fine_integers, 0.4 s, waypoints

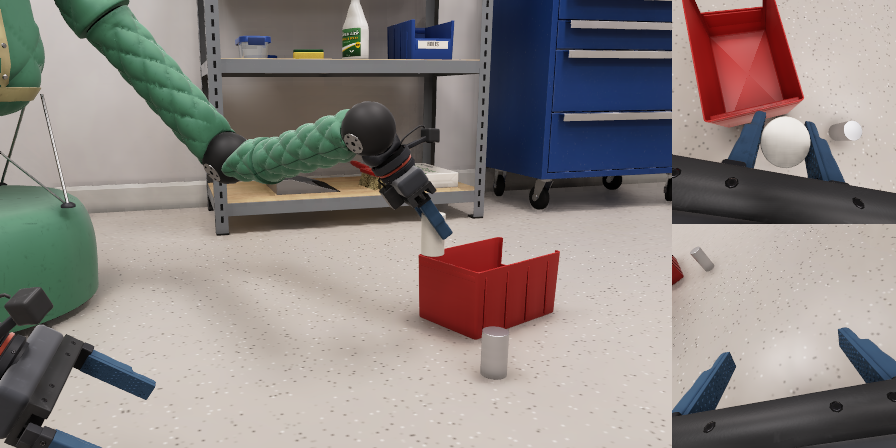R 816 -271 116, 61 57 -55, 61 -78 -13, 110. L 902 326 199, 45 38 -81, 64 -76 1, 39. Camera 1250 -624 426, -49 85 -21, 87 50 -1
81593,-27060,11620,-23447,-7118,-11844,11000,90187,32610,19939,-26317,-9638,-8638,3913

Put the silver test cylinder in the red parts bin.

81602,-27037,11614,-23436,-7123,-11860,11000,95172,47747,19511,-22904,-14457,-7475,2919
